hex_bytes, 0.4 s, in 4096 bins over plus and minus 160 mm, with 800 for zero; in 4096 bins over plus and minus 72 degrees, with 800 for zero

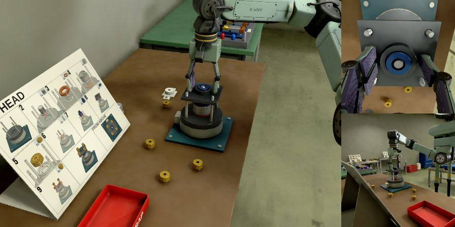R 96 473 876, 0 100 0, 95 0 -31, 63. Base. Camera 643, 0 55 84, 100 1 0

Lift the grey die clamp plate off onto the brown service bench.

80380581D800800800AA3800800800
